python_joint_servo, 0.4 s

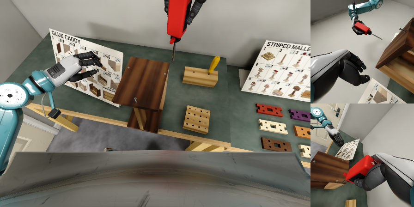R joints 101 37 -72 108 89 -75 24, 440 -66 1291, -1 0 -100, 64 77 0, 28, tips 17 26 124, 24 75 126, 4 63 123. L joints -9 36 7 126 91 -39 -62, 423 207 1125, 63 -42 -65, -32 62 -72, 21, tips 15 -29 124, 21 -64 126, 4 -65 125. Torso joints 443. Base. Head 0 62. Camera 95 0 1481, 47 0 -88, 0 -100 0
right.servo_j([1.755, 0.644, -1.263, 1.886, 1.560, -1.312, 0.413])
right.gripper.move(0.028)
right.move_thumb(0.017, 0.026, 0.124)
right.move_index(0.024, 0.075, 0.126)
right.move_middle(0.004, 0.063, 0.123)
left.servo_j([-0.161, 0.629, 0.128, 2.195, 1.584, -0.677, -1.075])
left.gripper.move(0.021)
left.move_thumb(0.015, -0.029, 0.124)
left.move_index(0.021, -0.064, 0.126)
left.move_middle(0.004, -0.065, 0.125)
torso.move(0.443)
base.move(0.000, 0.000, 0.000)
head.move(0.000, 1.084)

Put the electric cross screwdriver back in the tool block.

right.servo_j([1.732, 0.699, -1.257, 1.763, 1.552, -1.316, 0.300])
right.gripper.move(0.013)
right.move_thumb(0.021, 0.067, 0.104)
right.move_index(0.020, 0.034, 0.108)
right.move_middle(0.006, 0.059, 0.123)
left.servo_j([-0.162, 0.629, 0.129, 2.195, 1.584, -0.677, -1.075])
left.move_thumb(0.015, -0.028, 0.125)
